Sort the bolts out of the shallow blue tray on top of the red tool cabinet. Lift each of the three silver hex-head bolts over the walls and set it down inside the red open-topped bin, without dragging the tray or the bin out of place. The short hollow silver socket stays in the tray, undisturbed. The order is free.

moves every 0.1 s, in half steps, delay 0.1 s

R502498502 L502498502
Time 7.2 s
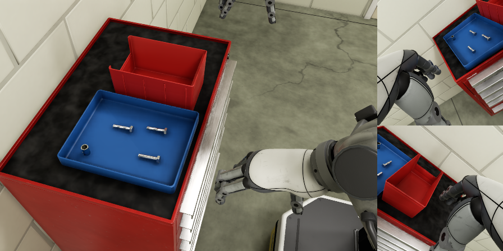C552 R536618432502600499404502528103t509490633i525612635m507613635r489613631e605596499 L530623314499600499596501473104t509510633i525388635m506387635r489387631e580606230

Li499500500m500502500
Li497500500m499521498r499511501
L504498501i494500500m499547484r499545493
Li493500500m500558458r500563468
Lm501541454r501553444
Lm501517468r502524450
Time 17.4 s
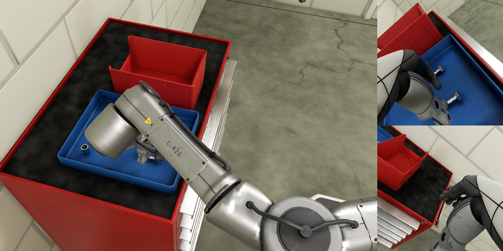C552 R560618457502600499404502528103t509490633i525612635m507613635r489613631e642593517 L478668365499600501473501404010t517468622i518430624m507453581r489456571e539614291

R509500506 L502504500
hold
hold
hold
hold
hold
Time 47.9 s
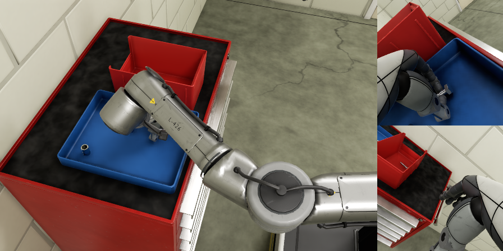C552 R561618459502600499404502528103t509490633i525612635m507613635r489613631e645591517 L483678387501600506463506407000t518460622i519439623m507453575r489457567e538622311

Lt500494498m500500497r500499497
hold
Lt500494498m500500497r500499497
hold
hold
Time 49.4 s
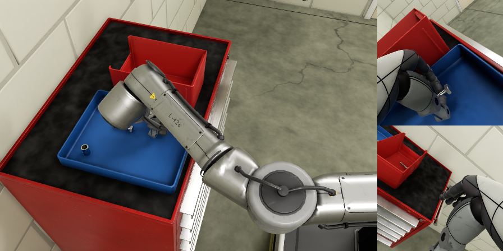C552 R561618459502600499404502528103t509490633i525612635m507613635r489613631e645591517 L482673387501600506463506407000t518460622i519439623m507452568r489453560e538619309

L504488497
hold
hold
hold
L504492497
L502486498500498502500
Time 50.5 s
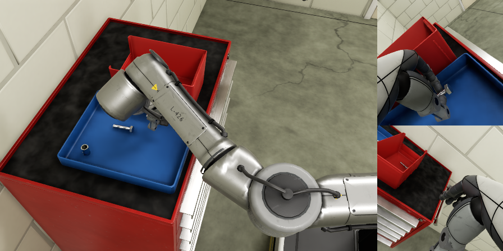C552 R561618459502600499404502528103t509490633i525612635m507613635r489613631e645591517 L482664386500600506466506406000t518460622i519439623m507452568r489453560e538616306

L503438495498490500500e497462494
L501432496498488500500
L499432496498486500500
L500432498498484500500
L501432504498482500500
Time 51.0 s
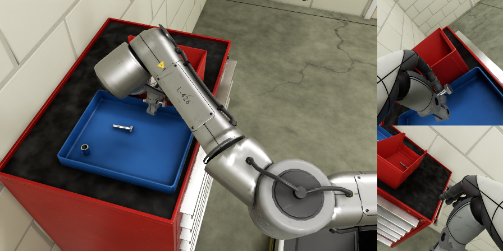C552 R561618459502600499404502528103t509490633i525612635m507613635r489613631e645591517 L482647386499600504476503403000t518460622i519439623m507452568r489453560e537606302

L503440514498476500500
L502454522498470500500
L504468530500470500500e498472511
L505478536500470500500e499476515
L504484540498468500500
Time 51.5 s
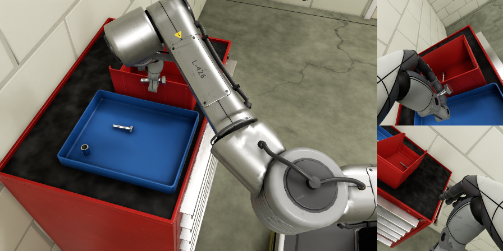C552 R561618459502600499404502528103t509490633i525612635m507613635r489613631e645591517 L482633391499600501500501400000t518460622i519439623m507452568r489453560e537597302

L506490542500468500500
L506492544500470500500
L506494544500470500500
L508494543500468502500
L508498543500468502500
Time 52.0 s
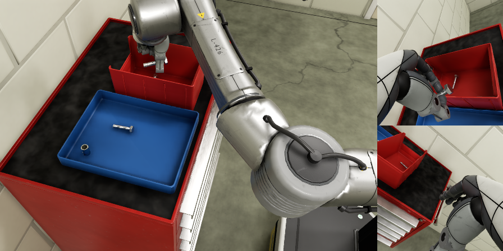C552 R561618459502600499404502528103t509490633i525612635m507613635r489613631e645591517 L482631403500600500529500404000t518460622i519439623m507452568r489453560e537593307

L508500541500468500500
L506500542500470500500
L506502544500470500500
L506504542500468500500e505494546
L506504542500468500500e506492552
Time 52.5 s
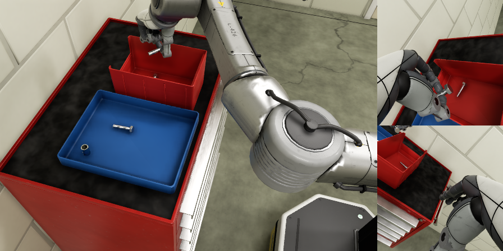C552 R561618459502600499404502528103t509490633i525612635m507613635r489613631e645591517 L483631416501600499556499417000t518460622i519439623m507452568r489453560e538592316

L506508542500470500500
L504512540500470498500
L505520538500468498500
L505532534500470498500
L503546526500474498500
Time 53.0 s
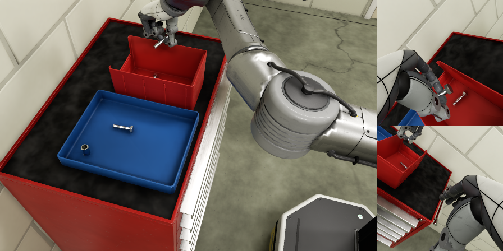C552 R561618459502600499404502528103t509490633i525612635m507613635r489613631e645592517 L484635428504600499578497438000t518460622i519439623m507452568r489453560e539591330

L501558514499484496500
L500564502499492496500
L502566498500494498500e502536512
L502564498500496500500e502534512
L504562499500498500500e501534514
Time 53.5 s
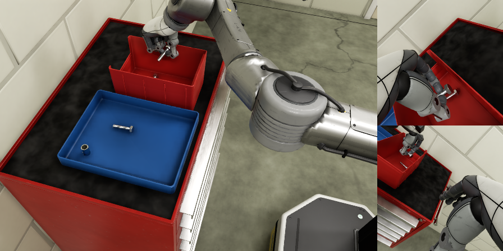C552 R561618459502600499404502528103t509490633i525612635m507613635r489613631e645591517 L483651432507600499587493450000t518460622i519439624m507452568r489453560e540599337

L502560500
L502552498500498500500
L503546495
L501538496
L502528498
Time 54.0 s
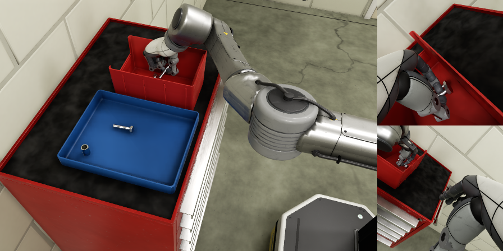C552 R561618459502600499404502528103t509490633i525612635m507613635r489613631e645592517 L483667433508600499587493452000t518460622i519439624m507452568r489453560e541608339

L504520497
L504512497
L504506497
hold
hold
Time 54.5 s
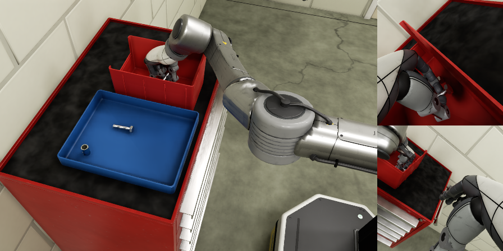C552 R561618459502600499404502528103t509490633i525612635m507613635r489613631e645592517 L483673433508600499587493452000t518460622i519439624m507452568r489453560e541612339

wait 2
L501502496
L503504495t500495499i501507497m500499500
L503506495
L501506496
L503504495
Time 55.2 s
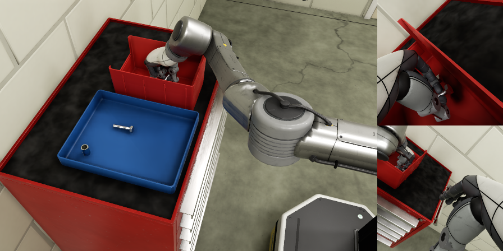C552 R561618459502600499404502528103t509490633i525612635m507613635r489613631e645592517 L484674433508600499587493452000t518461622i519439623m507451568r489453560e541613339

L504504497
L504506497
L504506497
L504504497
L501504496500500500500
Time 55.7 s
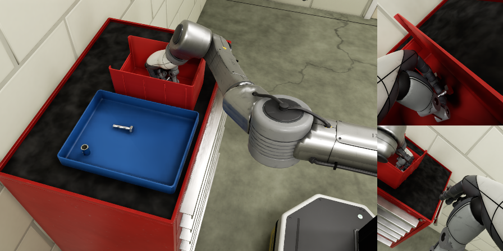C552 R561618459502600499404502528103t509490633i525612635m507613635r489613631e645592517 L484676432508600499587493452000t518461622i519440623m507451568r489453560e541614339

L501504496
L503502495
hold
hold
Li501504498
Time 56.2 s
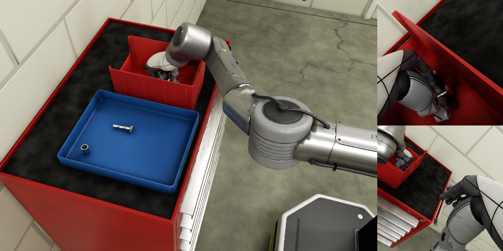C552 R561618459502600499404502528103t509490633i525612635m507613635r489613631e645592517 L484677432508600499587493452000t518461622i519440623m507451568r489453560e541615339

L502496498t500498499i500501499
Lt500501500i500499500
L504496497
L504496497t500501500
Lt500501500i500499500
Lt500503500i500497500
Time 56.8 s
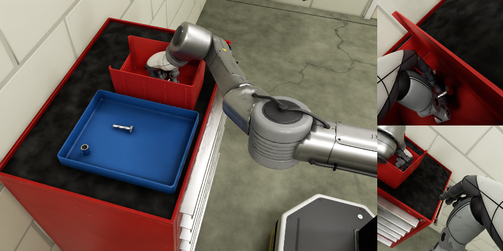C552 R561618459502600499404502528103t509490633i525612635m507613635r489613631e645592517 L484677432508600499587493452002t518462622i519438624m507451568r489453560e541615339

Lt499506500i499494500m500501504r500501503
Lt499504500m500502507r500503506
Li499496500m500502508r500503507
Lm500500507r500502507
Lm500500502
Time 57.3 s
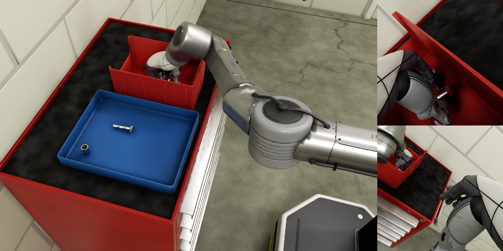C552 R561618459502600499404502528103t509490633i525612635m507613635r489613631e645592517 L484677432508600499587493452008t517467622i518432624m507453574r489456566e541615339

L502494498m500500502r500500503
L500486498m500500502
L497474496
L499462494m500500502
L503450493e498470500
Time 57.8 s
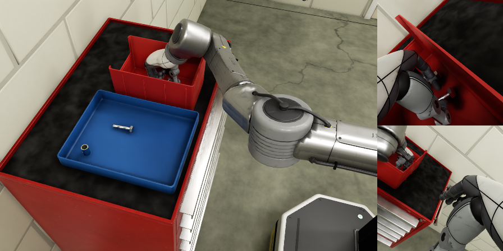C552 R561618459502600499404502528103t509490633i525612635m507613635r489613631e645592517 L483674432508600499587493452009t517467622i518431624m507453579r489456571e541613339

L502438491500502500500e496460501
L500426492498504502500
L503420493498506502500
L500418492501506504500
L498418490499510504500
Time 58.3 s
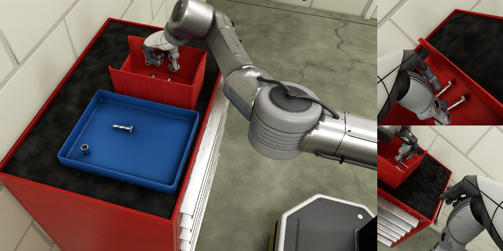C552 R561618459502600499404502528103t509490633i525612635m507613635r489613631e645592517 L483657431506600498586494450009t517467622i518431624m507454580r489456571e540603336

L493422483497514505500
L488434472497522505500
L482452461497530507500e496476468
L479466455497532507500e495484466
L481476455497532505500e496492470
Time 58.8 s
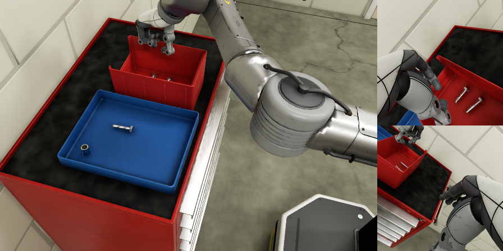C552 R561618459502600499404502528103t509490633i525612635m507613635r489613631e645591517 L480639426500600495576497435009t517467622i518431624m507454580r489456571e539593330

L481484453497532505500
L479488453497532507500
L480494451497532507500
L480494447499532504500
L480498447499534504500
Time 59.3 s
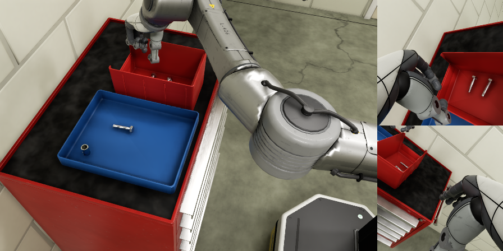C552 R561618459502600499404502528103t509490633i525612635m507613635r489613631e645591517 L474635413492599493553499415009t517467622i518431624m507454580r489456571e538592320

L482498449499534506500
L482500450499532506500
L481504453499532506500
L479506453499532506500
L478508451501532506500
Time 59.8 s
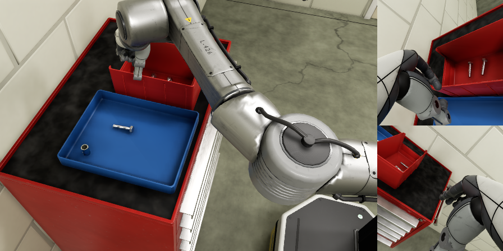C552 R561618459502600499404502528103t509490633i525612635m507613635r489613631e645591517 L468635400484599496523500403009t517467622i518431624m507454580r489456571e537595311

L478514451501532506500
L479524455501532504500
L483542467503530504500e497520525
L485560476503526504500
L489572486502518502500
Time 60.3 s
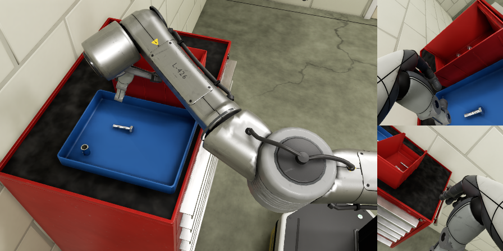C552 R561618459502600499404502528103t509490633i525612635m507613635r489613631e645591517 L462642389480598503493502400009t517467622i518431624m507454580r489456571e537600311

L495576495502510500500
L496576499500506500500
L496570499500504502500
L500560500
L502546500
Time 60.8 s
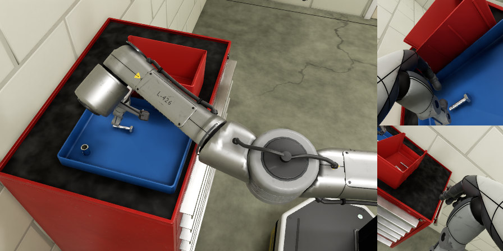C552 R561618459502600499404502528103t509490633i525612635m507613635r489613631e645591517 L459663388480598507482504402009t517467622i518431624m507454580r489456571e537611318

L506532497500500500500
L506520497
L505508495
hold
hold
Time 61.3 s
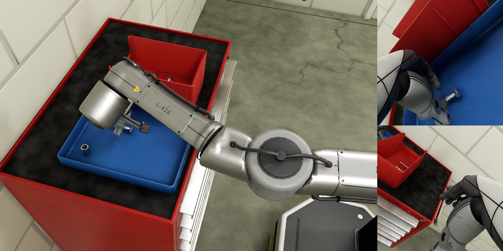C552 R561618459502600499404502528103t509490633i525612635m507613635r489613631e645591517 L458672388480598508482504402009t517467622i518431624m507454580r489456571e538615322

hold
L506498497
hold
L507498497
hold
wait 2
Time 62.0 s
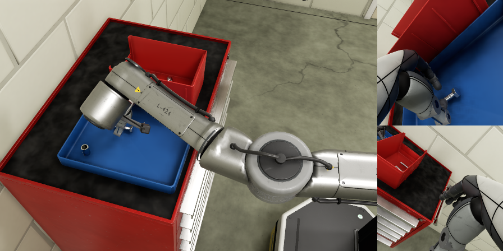C552 R561618459502600499404502528103t509490633i525612635m507613635r489613631e645591517 L459672388480598507482504402009t517467622i518431624m507454580r489456571e538616321

L506498497
L507502497
L507506497
L506506497
L506506497
L507506497502500502500
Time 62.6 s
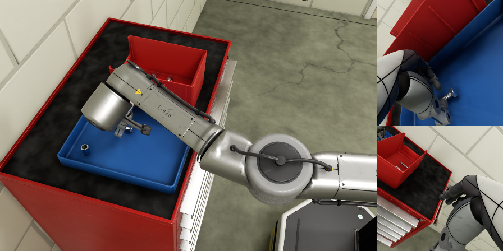C552 R561618459502600499404502528103t509490633i525612635m507613635r489613631e645591517 L459673388480598507482504402009t517467622i518431624m507454580r489456571e538616320

L507506497
L507506495
L507506497
L506506497
L506504497
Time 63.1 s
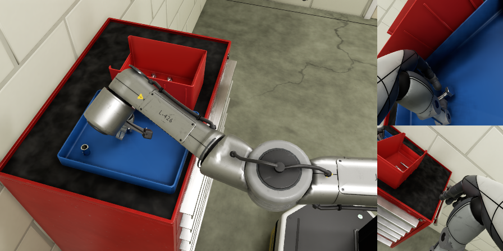C552 R561618459502600499404502528103t509490633i525612635m507613635r489613631e645591517 L460675388479597508482504402009t517467622i518431624m507454580r489456571e538618319

hold
hold
hold
L504498497
L504500497
L506502497
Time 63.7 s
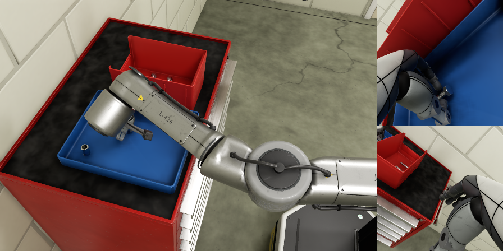C552 R561618459502600499404502528103t509490633i525612635m507613635r489613631e645591517 L459676388479597508482504402009t517467622i518431624m507454580r489456571e538619319

L506502497
L506502497
L506502497
hold
L506502497
Lt500501500
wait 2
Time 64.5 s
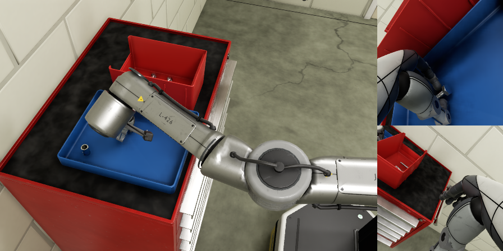C552 R561618459502600499404502528103t509490633i525612635m507613635r489613631e645591517 L460677388479597508482504402009t517467622i518431623m507454580r489456571e538619319

Lt500497500i500504500
L506502497t501496500
Li501505500
Lt501496500i501504500
Lt501496501i501504501
Li500504501
L503504495t501496501i500504501
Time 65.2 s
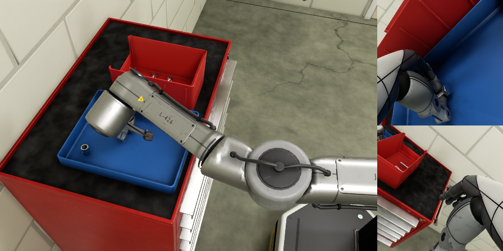C552 R562618459502600499404502528103t509490633i525612635m507613635r489613631e645591517 L460677388479597508482505402001t518462622i519437623m507453580r489456571e538619319

Lt500499500i500501500
L503504495t500496498i500503498m500500499r500500499
Lt501494497i501506496m500500497r500500497
Lt500493498m500500496
Lt500494498i501506498r500500497
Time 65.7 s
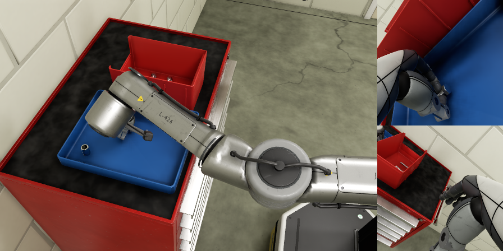C552 R561618459502600499404502528103t509490633i525612635m507613635r489613631e645591517 L459677388479597508482505402000t518460622i519438623m507453579r489456570e538619320

Lt500494498m500500497r500500497
Lt500494498m500500497r500500497
Lt500494498m500500497r500499497
Lt500494498m500500497r500499497
hold
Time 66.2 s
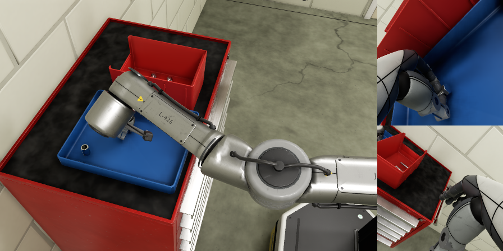C552 R561618459502600499404502528103t509490633i525612635m507613635r489613631e645591517 L459677388479597508482505402000t518460622i519439623m507453573r489456565e538619320

Lt500494498m500500497r500499497
hold
L506500497
L505496495t500494498m500499498r500499499
L505492495
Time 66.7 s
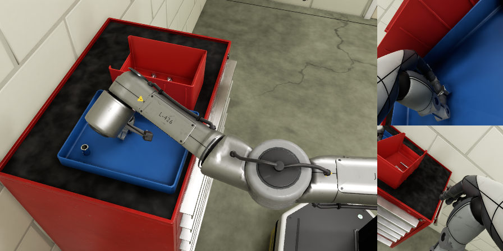C552 R561618459502600499404502528103t509490633i525612635m507613635r489613631e645591517 L460677388479597508482505402000t518460622i519439623m507453570r489455561e538619320

L505488495t500495499i501505498m500499499
L506484497t500498500i501503499r500500501
L506482497t499498499i500502499m500500502r500501502
L506480497t499498499m500500503r500501503
L506480499t499497499m500500504r500501503
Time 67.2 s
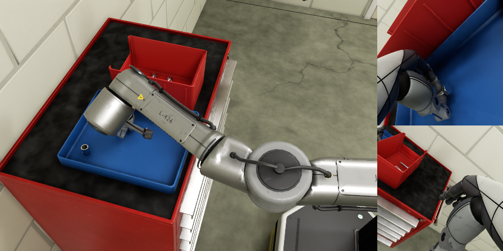C552 R561618459502600499404502528103t509490633i525612635m507613635r489613631e645591517 L460675388479597508482504402000t518460622i519438624m507452569r489454561e538618318

L504480499t500497499
L504480497
L506480497
L507480497
L507476495
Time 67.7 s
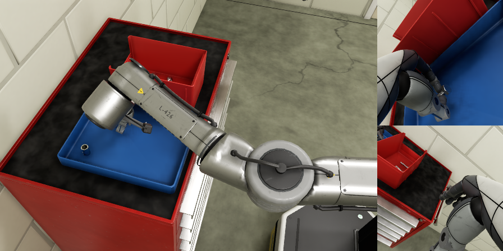C552 R561618459502600499404502528103t509490633i525612635m507613635r489613631e645591517 L460670388479597508482504402000t518460622i519438624m507452572r489455564e538616317

L505468495
L507458497500498500500
L511450496
L513444495500496500500
L514436497500494500500e497468486
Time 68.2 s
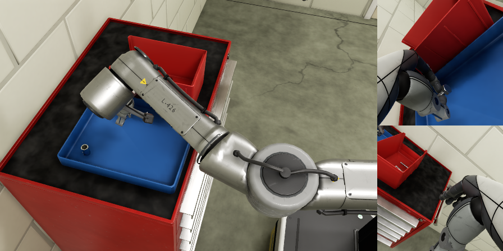C552 R561618459502600499404502528103t509490633i525612635m507613635r489613631e645591517 L461661388479597508483504402000t518460622i519438624m507452572r489455564e537613313

L512432498500492500500e498464490
L513434502498492500500t499497499m500500501r500500501e498464498
L516436507498488498500t499497499
L518436509498482498500t499497499
L521440514498476498500t499496499i501504499
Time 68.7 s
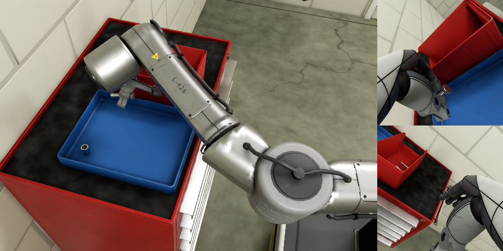C552 R561618459502600499404502528103t509490633i525612635m507613635r489613631e645592517 L464644389478598504491503400000t518460622i519438624m507452573r489455565e537603307

L524456520498472498500t499496498i501505498m500500499r500500499
L523470524498470498500t499495498m500500498r500500498
L524478528498468498500t499494498i501506497m500500497r500499497
L522484528498468498500t499494498m500500497r500499497
L522488528497468496500t499493498i501506497m500499497e502482520
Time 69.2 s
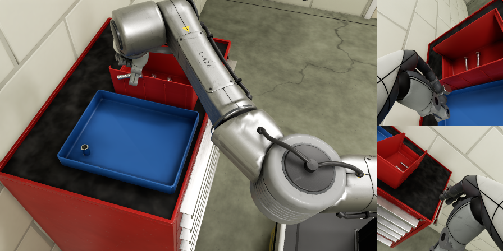C552 R561618459502600499404502528103t509490633i525612635m507613635r489613631e645591517 L469633395480598496518500402000t518460622i519439623m507452571r489455563e537596305

L522492528497468496500t499493498r500499498e501482526
L519492527500470498500t499493498e499486529
L519494527500470498500t499494497
L519496527500468498500t499494497
L520498529499468496500t499494497
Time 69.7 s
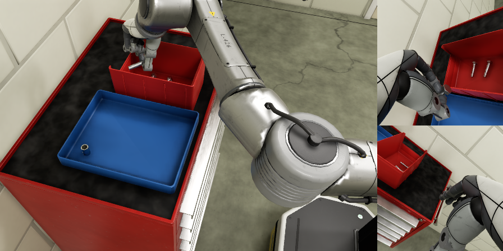C552 R561618459502600499404502528103t509490633i525612635m507613635r489613631e645592517 L474631403485598489547497412000t518459622i519439623m507451568r489453560e538592311

L520498531499468496500t499494498
L518500529498468498500t499494498
L518502529498470498500t499494498
L518502529499470496500t499494498
L519506527499468496500t499494498
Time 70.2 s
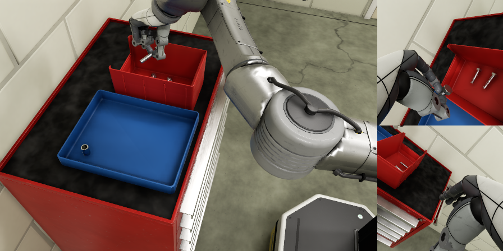C552 R561618459502600499404502528103t509490633i525612635m507613635r489613631e645592517 L478631412493598484571494430000t518459622i519439623m507451568r489453560e538590321

L519510525500468498500t499494498
L519512525500470498500t499494498
L519518525499470496500t499494498
L519526523499468494500t499494498
L514538518499474494500t499494498e511516547
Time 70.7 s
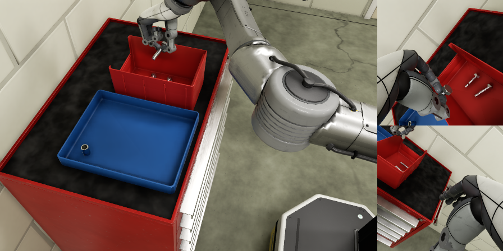C552 R561618459502600499404502528103t509490633i525612635m507613635r489613631e645592517 L483635420502599483588490454000t518459622i519439623m507451568r489453560e540591333

L508552509497480496500t499494498e509520537
L504562499497488496500t499494498
L503566493497494496500t499494498i501506497
L502566489498496498500t499494498
L502566489500496498500t499494498
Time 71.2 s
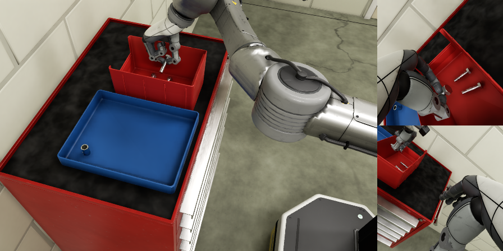C552 R561618459502600499404502528103t509490633i525612635m507613635r489613631e645592517 L485650422510598482594485470000t518459622i519439623m507451568r489453560e541597340

L504562491t499494498
L505556493t499494498
L503546493500500500500t498494498
L501538494t498494498
L501528494t498494498
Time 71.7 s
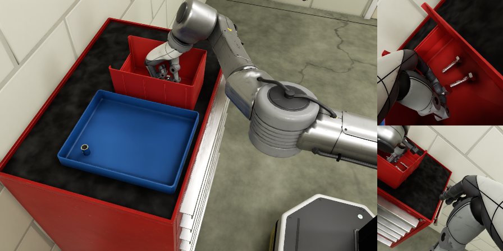C552 R561618459502600499404502528103t509490633i525612635m507613635r489613631e645592517 L485667421511598481595484472000t518459622i519439623m507451568r489453560e541607340

L503518493t498494498
L503508493t498494498
Lt498494498i501506498
L502498498t498494498
Lt498494498e502496512
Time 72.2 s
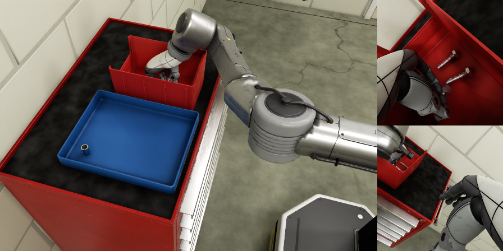C552 R561618459502600499404502528103t509490633i525612635m507613635r489613631e645592517 L485672420511598481595484472000t518459622i519439623m507451568r489453560e541610339

Lt498493497i501507497
Lt498493497
Lt498493497
Lt498493497
Lt498495498i501504498
L501498496t499497499i501503499m500501502r500501502
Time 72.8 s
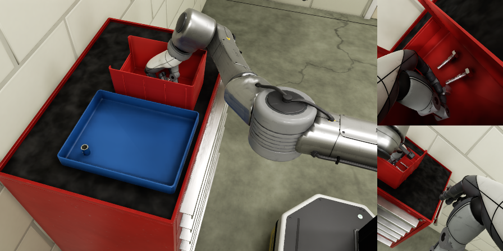C552 R561618459502600499404502528103t509490633i525612635m507613635r489613631e645591517 L485672420511598481595484472000t518459622i519439623m507451568r489453560e541609340

Lt499497499m500501503r500501503
L501496496t499497499m500501503r500501503
Lt499496499m499500503r500501502
Lt499496499r500501502
L502498498t499496499
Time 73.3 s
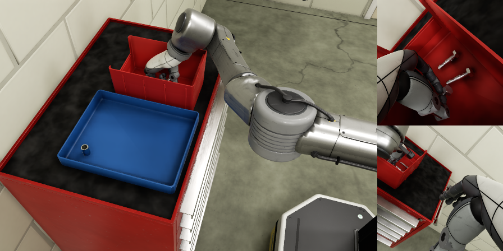C552 R561618459502600499404502528103t509490633i525612635m507613635r489613631e645591517 L484672420511598481595484472000t518459622i520439624m507452572r489455564e541609339

L502502498t499497499
L502504498t499497499
L502504498
L501506496t500497499i500502499
L501506496t500496499i500503499m500500499r500500499
